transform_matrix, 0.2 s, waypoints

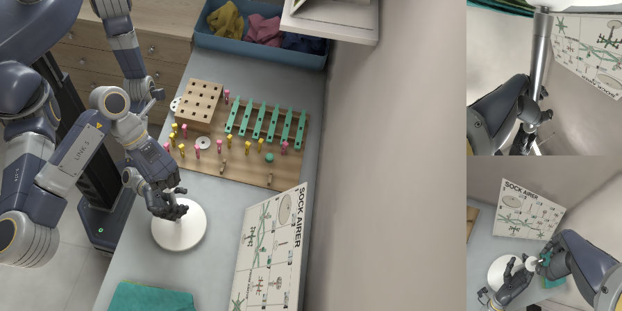R 390 -229 1120, 0 -1 -100, 89 -45 0, 14, tips 15 26 124, 15 67 126, 6 43 74, -10 40 66, -22 39 60. L 416 -217 981, 74 13 66, -30 94 15, 29, tips 15 -25 124, 21 -69 125, 4 -69 125, -13 -69 122, -27 -72 109. Base. Camera 623 -575 1893, -10 50 -86, 97 25 3
right matrix: 0.452 0.892 -0.001 0.390 0.892 -0.452 -0.007 -0.229 -0.007 0.003 -1.000 1.120; gripper: 0.014; thumb: 0.015 0.026 0.124; index: 0.015 0.067 0.126; middle: 0.006 0.043 0.074; ring: -0.010 0.040 0.066; little: -0.022 0.039 0.060
left matrix: 0.599 -0.299 0.743 0.416 0.310 0.942 0.129 -0.217 -0.738 0.153 0.657 0.981; gripper: 0.029; thumb: 0.015 -0.025 0.124; index: 0.021 -0.069 0.125; middle: 0.004 -0.069 0.125; ring: -0.013 -0.069 0.122; little: -0.027 -0.072 0.109
base: 0.000 0.000 0.000

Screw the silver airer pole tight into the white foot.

right matrix: 0.343 0.939 0.000 0.389 0.939 -0.343 0.002 -0.228 0.002 -0.001 -1.000 1.120; gripper: 0.015; ring: -0.010 0.041 0.065; little: -0.021 0.039 0.060
left matrix: 0.600 -0.298 0.743 0.415 0.310 0.942 0.128 -0.217 -0.738 0.153 0.657 0.981; gripper: 0.030; ring: -0.012 -0.069 0.122
